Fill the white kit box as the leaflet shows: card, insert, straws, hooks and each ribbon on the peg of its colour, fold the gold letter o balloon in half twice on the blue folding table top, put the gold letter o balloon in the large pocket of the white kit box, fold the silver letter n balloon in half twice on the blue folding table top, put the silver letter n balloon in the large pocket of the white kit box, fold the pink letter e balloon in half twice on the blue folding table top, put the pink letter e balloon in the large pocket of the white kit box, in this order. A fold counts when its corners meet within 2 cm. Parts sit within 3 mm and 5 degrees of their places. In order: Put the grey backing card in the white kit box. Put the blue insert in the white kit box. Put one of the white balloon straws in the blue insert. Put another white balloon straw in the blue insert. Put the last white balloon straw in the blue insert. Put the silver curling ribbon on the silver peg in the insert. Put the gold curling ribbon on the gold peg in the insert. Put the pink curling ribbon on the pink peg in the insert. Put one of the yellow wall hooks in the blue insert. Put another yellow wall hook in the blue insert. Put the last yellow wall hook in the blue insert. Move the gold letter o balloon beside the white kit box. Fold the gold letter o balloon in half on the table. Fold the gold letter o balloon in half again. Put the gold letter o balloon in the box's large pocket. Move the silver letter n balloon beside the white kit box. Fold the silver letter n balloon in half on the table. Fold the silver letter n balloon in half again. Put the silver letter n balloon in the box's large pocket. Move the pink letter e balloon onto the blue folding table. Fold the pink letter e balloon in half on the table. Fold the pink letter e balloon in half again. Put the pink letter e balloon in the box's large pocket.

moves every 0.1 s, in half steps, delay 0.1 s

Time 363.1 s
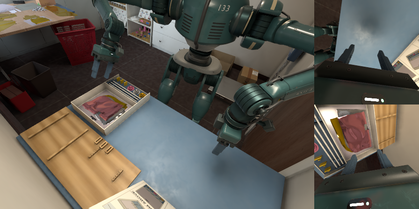C548 R447611385467585458448447433060e437554476 L563619311500600500454500411070e632543331

R498482501
hold
R500500500
hold
hold
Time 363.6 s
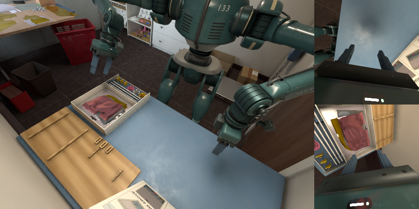C548 R447609385467585458448447433060e437553477 L563619311500600500454500411070e632543331

hold
hold
hold
hold
hold
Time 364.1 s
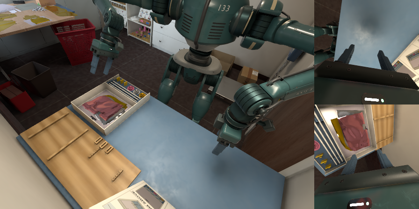C548 R447609385467585458448447433060e437553477 L563619311500600500454500411070e632543331

done
